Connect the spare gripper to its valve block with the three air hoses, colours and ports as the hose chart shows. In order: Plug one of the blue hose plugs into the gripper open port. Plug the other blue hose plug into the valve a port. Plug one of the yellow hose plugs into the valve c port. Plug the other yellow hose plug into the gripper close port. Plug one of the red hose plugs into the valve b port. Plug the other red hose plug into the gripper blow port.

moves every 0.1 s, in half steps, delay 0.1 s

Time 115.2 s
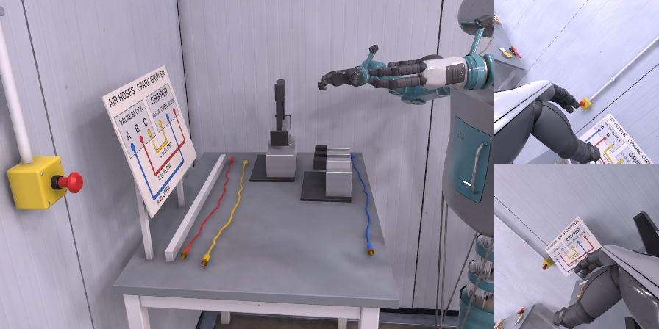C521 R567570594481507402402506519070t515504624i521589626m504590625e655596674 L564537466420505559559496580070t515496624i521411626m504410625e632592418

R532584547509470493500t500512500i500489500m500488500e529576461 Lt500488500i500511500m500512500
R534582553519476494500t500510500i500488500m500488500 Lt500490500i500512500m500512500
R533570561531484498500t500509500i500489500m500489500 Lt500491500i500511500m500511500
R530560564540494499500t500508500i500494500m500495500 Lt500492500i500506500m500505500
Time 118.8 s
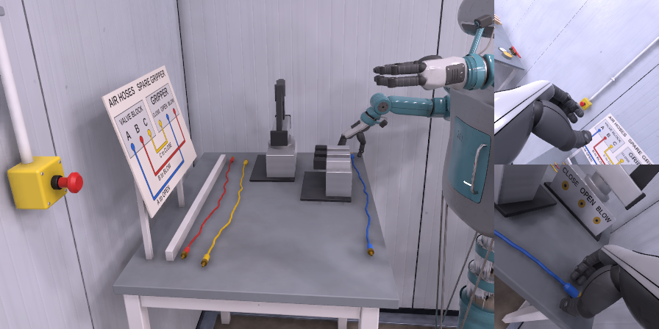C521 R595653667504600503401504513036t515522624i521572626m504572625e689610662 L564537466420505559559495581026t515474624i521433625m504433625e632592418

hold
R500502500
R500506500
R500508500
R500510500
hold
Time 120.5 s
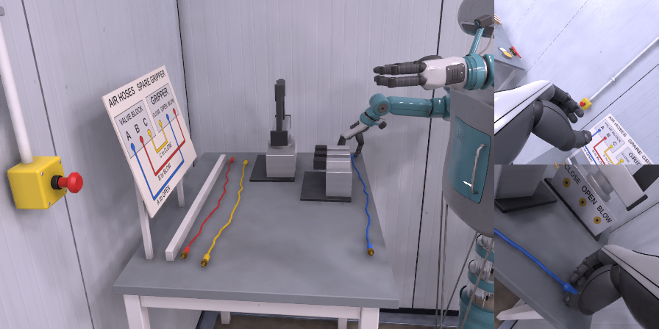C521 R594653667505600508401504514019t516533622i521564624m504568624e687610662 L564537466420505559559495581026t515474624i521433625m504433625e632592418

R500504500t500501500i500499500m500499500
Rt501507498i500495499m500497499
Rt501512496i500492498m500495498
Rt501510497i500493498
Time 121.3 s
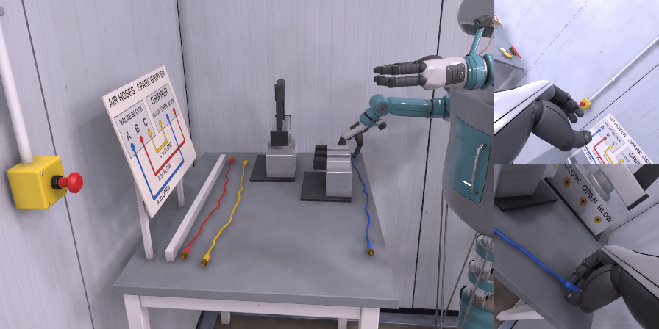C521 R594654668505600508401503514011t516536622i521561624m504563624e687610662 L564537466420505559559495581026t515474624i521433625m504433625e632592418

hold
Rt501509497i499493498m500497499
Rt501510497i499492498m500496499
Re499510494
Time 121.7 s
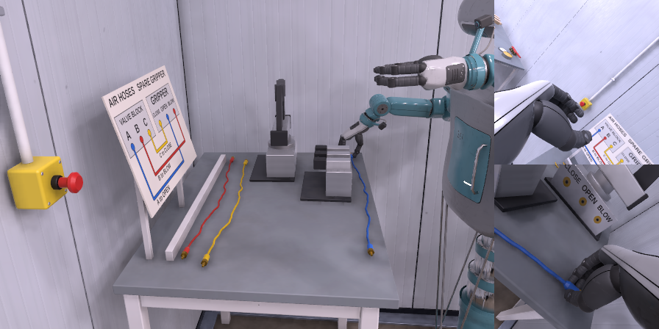C521 R594654668505600508401503514011t516536623i521561624m504563625e687610662 L564537466420505559559495581026t515474624i521433625m504433625e632592418

Re495534477
Re489554460
Re484562452
R500502500e480562451
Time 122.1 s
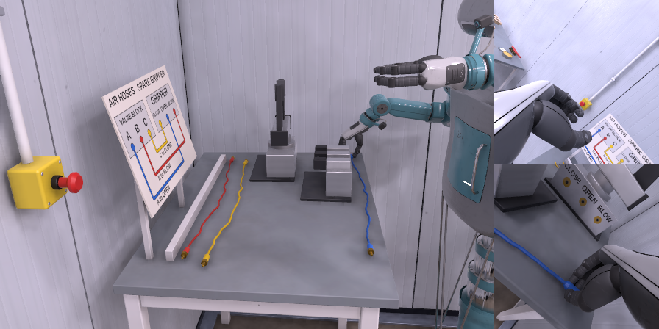C521 R594654667505600508401503514010t516536623i520561625m504562625e687616658 L564537466420505559559495581026t515474624i521433625m504433625e632592418

Rt501511496i500492497e483544463
hold
hold
hold
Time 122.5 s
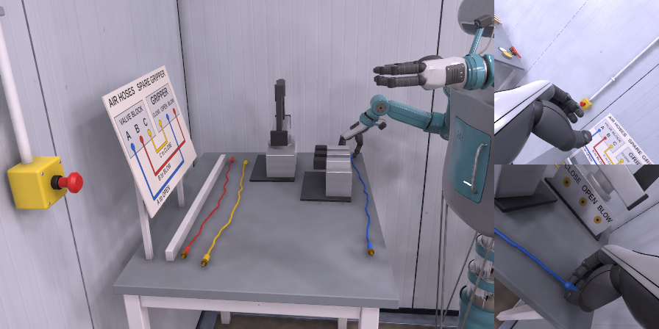C521 R594654668505600508401504514010t516536623i521560624m504562625e684624651 L564537466420505559559495581026t515474624i521433625m504433625e632592418

hold
R500496500
R498488500
R494478497504496502500
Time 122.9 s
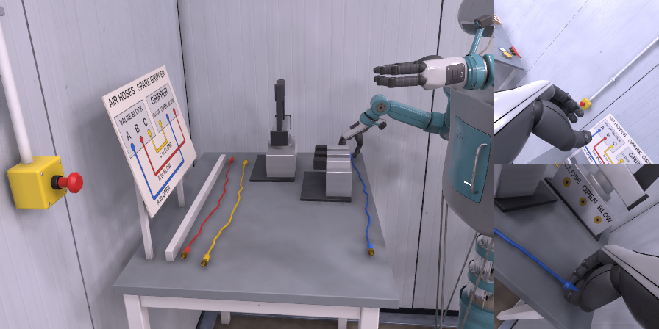C521 R594653667505600508401504514010t516536623i521560624m504562625e683624651 L564537466420505559559495581026t515474624i521433625m504433625e633592418

R490470497505490505500
R483468494509480509500
R475470493512474514500
R469476490516468516500
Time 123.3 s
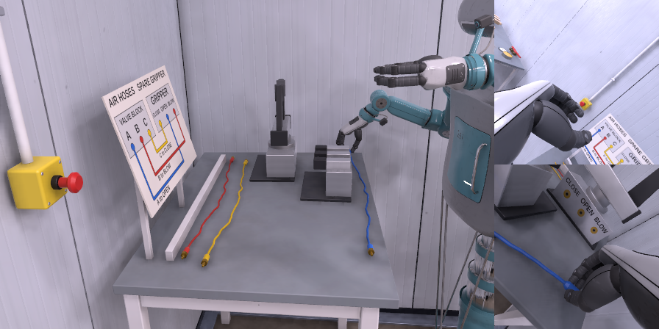C521 R591648667499599513400499504010t516536623i521560624m504562625e683623653 L564537466420505559559496581026t515474624i521433625m504433625e632592418

R467480488518462518500
R463482487518460518500
R463484489520460519500
R463486489520460519500
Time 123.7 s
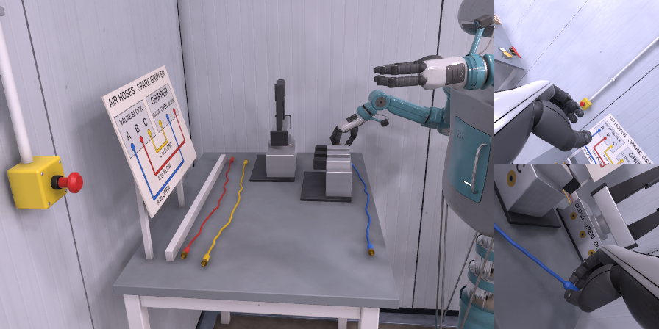C521 R583643665482596523404487477010t516536623i521560624m504562625e683621655 L564537466420505559559496581026t515474624i521433625m504433625e632592418

R465486487518460518500
R466482483516460518500
R466480480516460514500
R465476471517458510500
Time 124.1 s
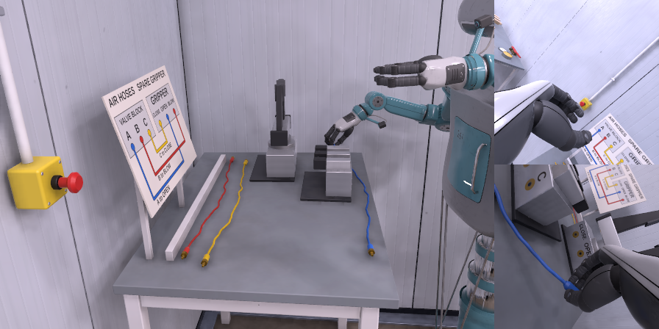C521 R575640662463589527417481448010t516536623i521560624m504562625e681618659 L564537466420505559559496581026t515474624i521433625m504433625e633592418

R466474465517456508500
R467470459515454506500
R467468457514454504500
R465468455514456502500
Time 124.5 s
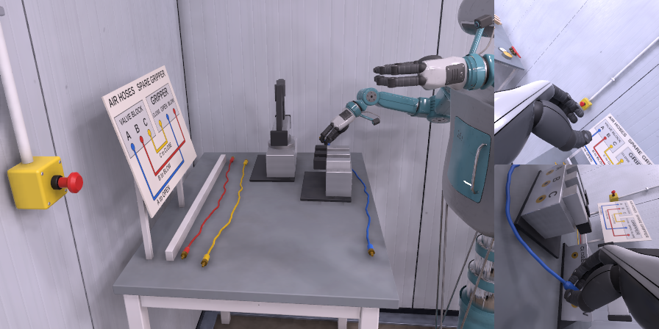C521 R567634654450584523438485423010t516536623i521560624m504562625e675611665 L564537466420505559559496581026t515474624i521433625m504433625e632592418

R465468455516456502500
R467468455516454504500e441462523
R469470458514456504500e441462519
R473474462512462502500e446466513
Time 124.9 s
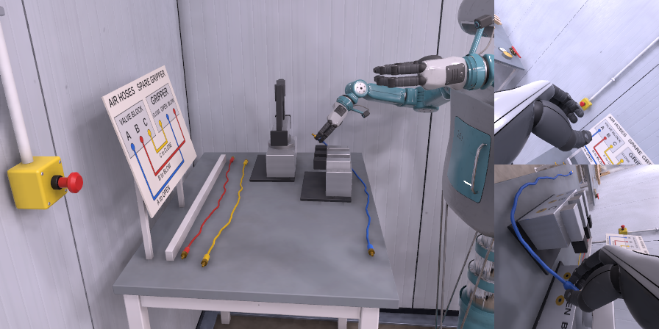C521 R560627645442580515466493406010t516536623i521560624m504562625e664603671 L564537466420505559559495581026t515474624i521433625m504433625e632592418

R478478471510470501500e452468510
R484482480506478501500e467482504
R491490489504486501500e480492501
R495496493
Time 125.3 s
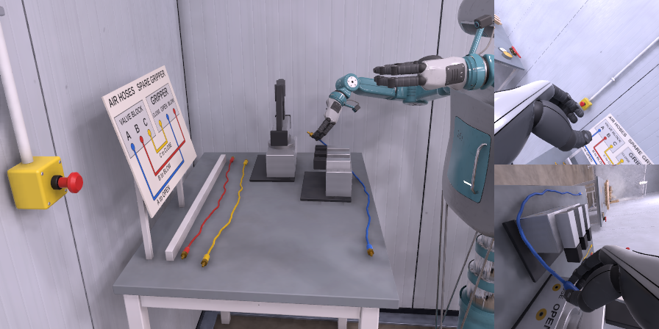C521 R556623639439579508486500401010t516536623i521560624m504562625e654597673 L564537466420505559559495581026t515474624i521433625m504433625e632592418

hold
hold
hold
hold
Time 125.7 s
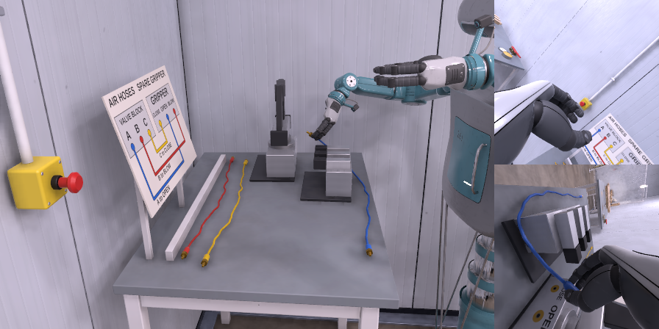C521 R555623638439579508487500401010t516536623i521560624m504562625e653596673 L564537466420505559559495581026t515474624i521433625m504433625e632592418

Rt500511497m500496499
hold
hold
hold
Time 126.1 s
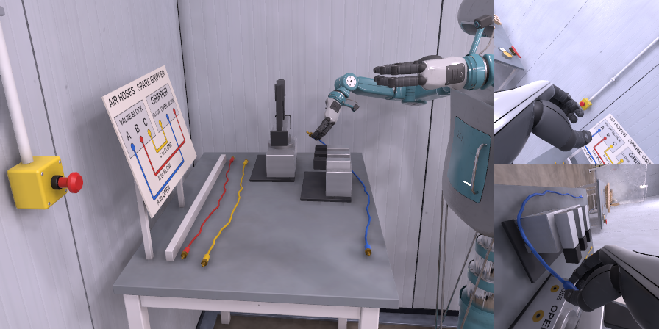C521 R555623638439579508487500401010t516536623i521560624m504562625e653596673 L564537466420505559559495581026t515474624i521433625m504433625e632592418

hold
R498506504499500494500t500512496i500491498
R495514507498500486500
R490526513495502473500
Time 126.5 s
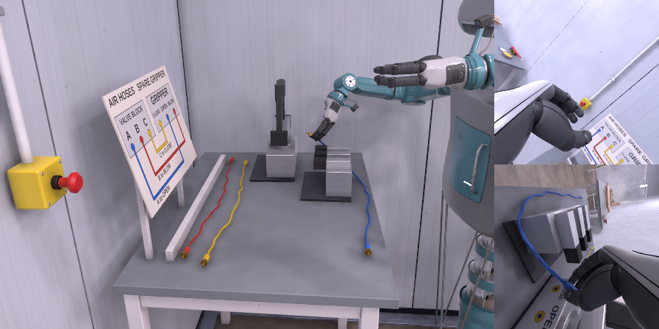C521 R555624639441581508487500401010t516536623i521560625m504562625e652596673 L564537466420505559559496581026t515474624i521433625m504433625e632592418

R488538517495502463500
R483544520494502455500
R481548520494504453500
R481548520494504455500
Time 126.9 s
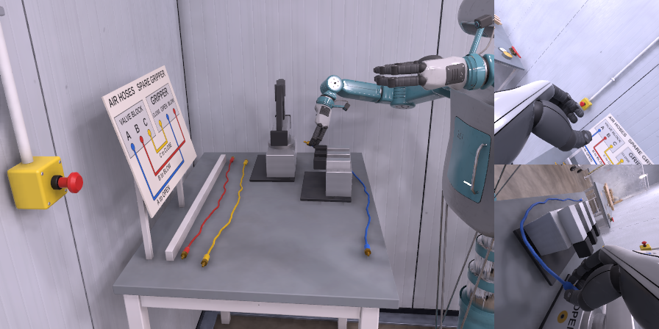C521 R553632642466594504486499401010t516536623i521560625m504562625e641598670 L564537466420505559559496581026t515474624i521433625m504433625e632592418

R479546520493504457500
R476538515496502467500
R472530511499502480500
R475520507
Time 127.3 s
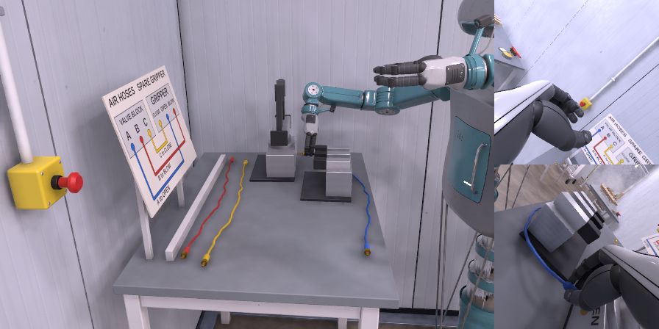C521 R550641646492600501484499401010t516536623i521560625m504562625e624600661 L564537466420505559559495581026t515474624i521433625m504433625e632592418

R477510503
R484502502502500500500
R492500501
R496500501
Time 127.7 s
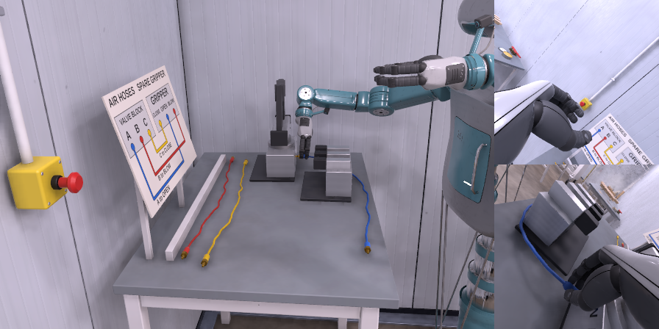C521 R546643646494600501483500401010t516536623i521560625m504562625e618599657 L564537466420505559559496581026t515474624i521433625m504433625e632592418

hold
hold
hold
hold
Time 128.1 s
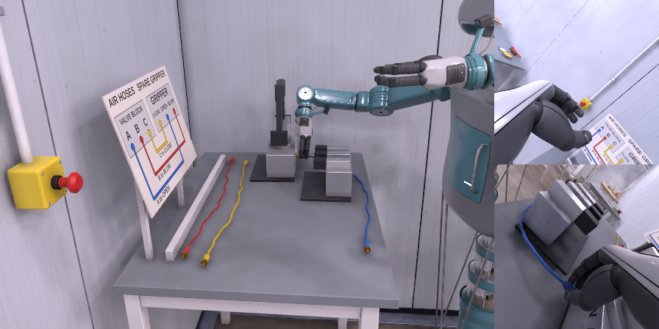C521 R546643646494600501483500401010t516536623i521560625m504562625e617599656 L564537466420505559559496581026t515474624i521433625m504433625e632592418

hold
hold
R496498501500496502500t500514495i499490496m501495498
R494498501500494502500t500515495i499489496
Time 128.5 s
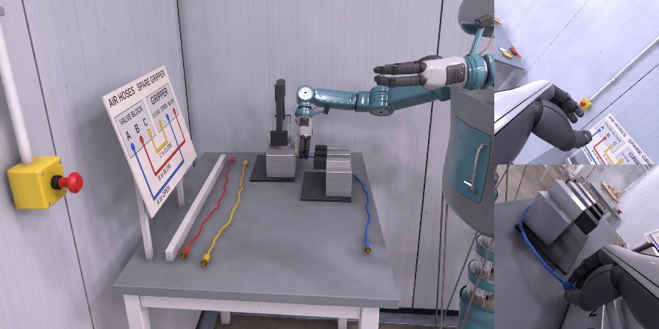C521 R546643646494600501484500401010t516536623i521560625m504562625e617599656 L564537466420505559559495581026t515474624i521433625m504433625e632592418

R492498501
R490500501i499488496
R490500501500500502500
hold
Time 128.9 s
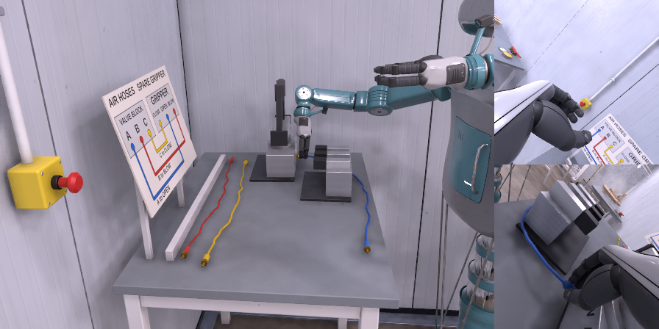C521 R545643646494600501486500401009t517537624i521560625m505561625e615598655 L564537466420505559559496581026t515474624i521433625m504433625e632592418

R494500501
hold
hold
hold
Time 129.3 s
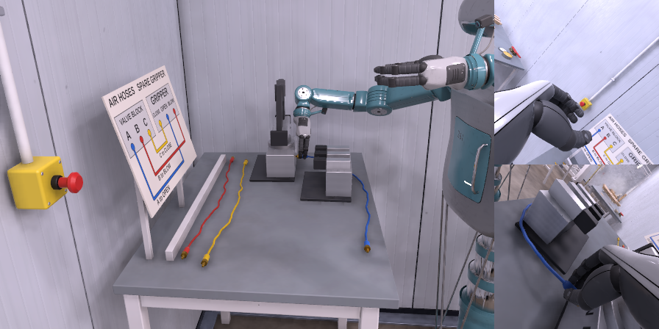C521 R544643646493600501486500401009t517537624i521560625m505561625e615598655 L564537466420505559559496581026t515474624i521433625m504433625e632592418

hold
Rt499508497i500494498m500498499
R498500500500500500500t500501500i500499500m500499500
R500500498t500499500i500501500m500501500
R502502496500498498500t500498500i500502500m500502500
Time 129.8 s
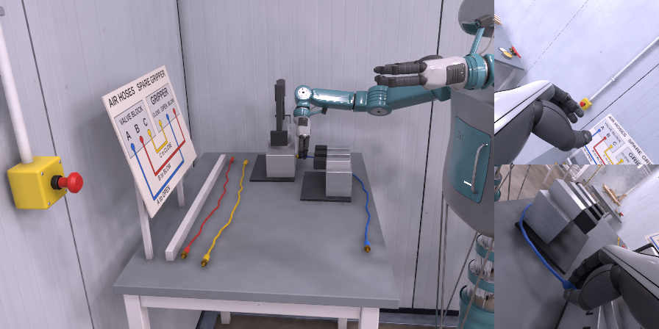C521 R544643646493600501486500401010t518536624i521561625m505561625e615598655 L564537466420505559559496581026t515474624i521433625m504433625e632592418

R509506495
R515506494500498498500
R513504496m500499500
Rm500499500
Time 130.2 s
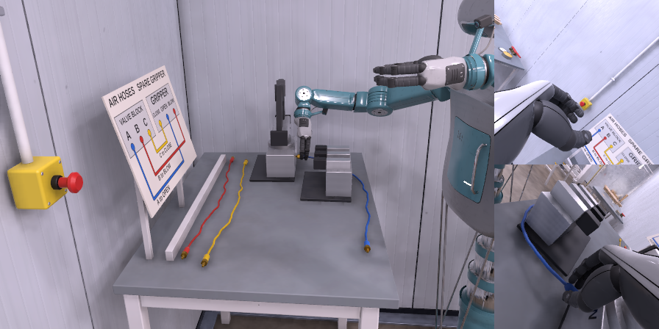C521 R546644646494600501487500401015t517533624i521563625m505563625e616599656 L564537466420505559559495581026t515474624i521433625m504433625e632592418

Rt500502499
Rt498499500i500497500m499499501
Ri500495500m499496501
Rt498498501i500495500
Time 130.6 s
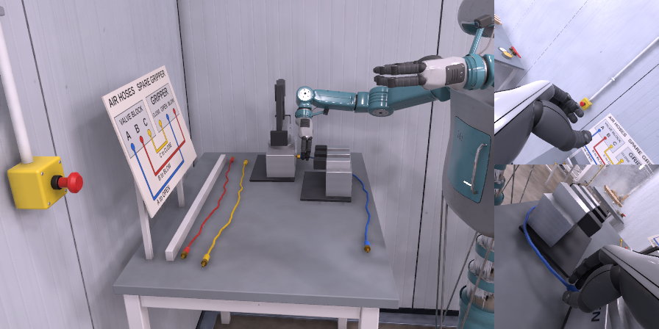C521 R547644645495600501488500401015t517532624i521562625m505562625e617599656 L564537466420505559559495581026t515474624i521433625m504433625e632592418

Ri500494500m500494500
R500502500i500494500m500494499
Ri500494500m500499500
Rt500504499i500498499m500498499
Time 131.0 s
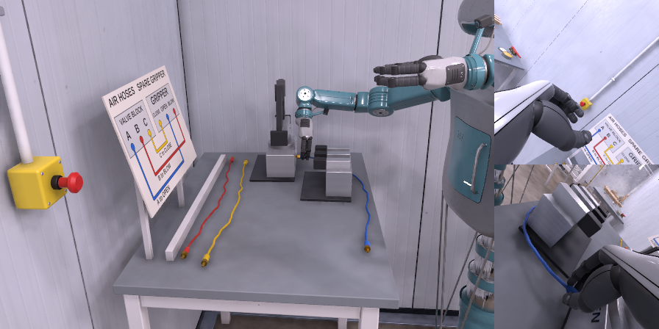C521 R547644645495600501488500401012t515530625i521556626m504557626e617599656 L564537466420505559559495581026t515474624i521433625m504433625e632592418

Rt502517495i499492496m500495497
Rt503530489i499484492m501490495
Rt505537483i498478488m501487493
Rt504536483i498477488
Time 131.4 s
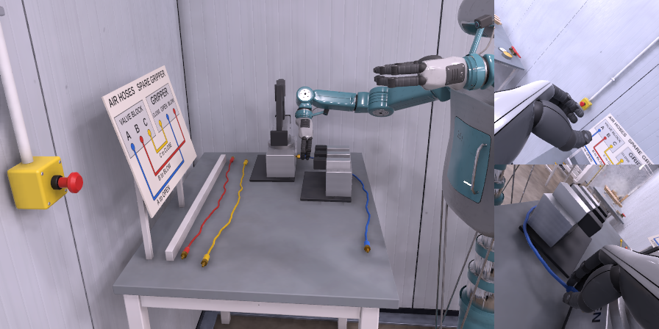C521 R547644645495600501488500401009t515532624i522554625m504556625e617599656 L564537466420505559559495581026t515474624i521433625m504433625e632592418

Ri496478489m500487494
R500498500m500486494
R498496500i498476488
R498494502
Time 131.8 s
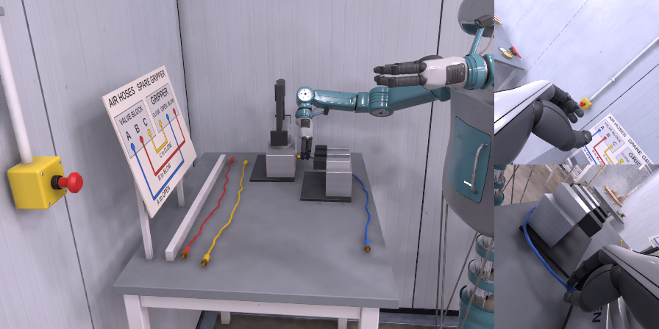C521 R547644645495600501488500401007t515534624i521555625m503557626e617599656 L564537466420505559559496581026t515474624i521433625m504433625e632592418

R494494501500500502500t505536483m502485493
R490496503499500504500
hold
hold
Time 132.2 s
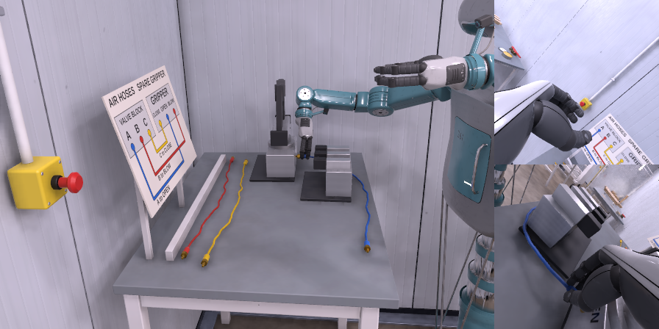C521 R547643645494600500488500401007t515534624i522555626m502556626e617599656 L564537466420505559559496581026t515474624i521433625m504433625e632592418

hold
R490498503
R485496504499502504500
R483498504
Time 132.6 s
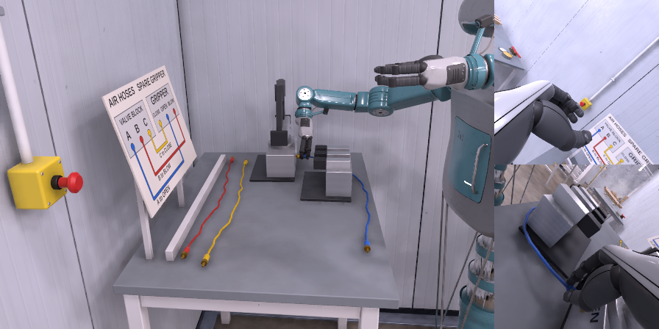C521 R546643645494600500488500401007t516534624i522555626m501556626e616599656 L564537466420505559559496581026t515474624i521433625m504433625e632592418

R483498504
R481498506501502504500
R481496506
R481496506i497474487m504485492
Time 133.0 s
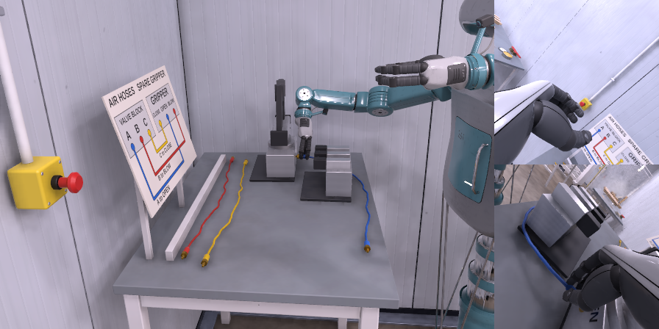C521 R546644645494600500488499401007t517534624i522555626m501556626e615599655 L565537466420505559559496581026t515474624i521433625m504433625e632592418

R481496506
hold
hold
R483498504
